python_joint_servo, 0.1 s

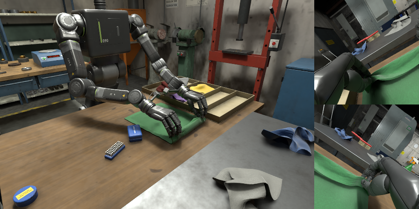R joints 27 9 -31 70 -20 -27 49, 643 -100 846, 53 12 -84, 84 3 54, 1, tips 18 44 122, 24 60 127, 4 60 126, -13 52 122, -27 54 109. L joints 31 12 -40 70 -23 -30 62, 643 90 845, 53 -12 -84, -84 3 -54, 1, tips 14 -39 124, 17 -57 127, 3 -53 125, -13 -47 122, -27 -49 109. Torso joints 370. Base. Camera 1051 -616 1272, -64 64 -42, 71 70 -2
right.servo_j([0.479, 0.157, -0.544, 1.223, -0.343, -0.472, 0.855])
right.gripper.move(0.001)
right.move_thumb(0.018, 0.044, 0.122)
right.move_index(0.024, 0.060, 0.127)
right.move_middle(0.004, 0.060, 0.126)
right.move_ring(-0.013, 0.052, 0.122)
right.move_little(-0.027, 0.054, 0.109)
left.servo_j([0.539, 0.216, -0.706, 1.215, -0.406, -0.518, 1.078])
left.gripper.move(0.001)
left.move_thumb(0.014, -0.039, 0.124)
left.move_index(0.017, -0.057, 0.127)
left.move_middle(0.003, -0.053, 0.125)
left.move_ring(-0.013, -0.047, 0.122)
left.move_little(-0.027, -0.049, 0.109)
torso.move(0.370)
base.move(0.000, 0.000, 0.000)

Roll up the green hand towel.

right.servo_j([0.581, 0.189, -0.632, 1.169, -0.117, -0.583, 0.771])
right.gripper.move(0.000)
right.move_thumb(0.019, 0.068, 0.110)
right.move_index(0.020, 0.040, 0.119)
right.move_middle(0.004, 0.050, 0.122)
left.servo_j([0.638, 0.232, -0.786, 1.154, -0.162, -0.594, 0.974])
left.gripper.move(0.000)
left.move_thumb(0.020, -0.068, 0.109)
left.move_index(0.020, -0.035, 0.117)
left.move_middle(0.005, -0.044, 0.121)
left.move_ring(-0.013, -0.048, 0.122)
left.move_little(-0.027, -0.050, 0.109)
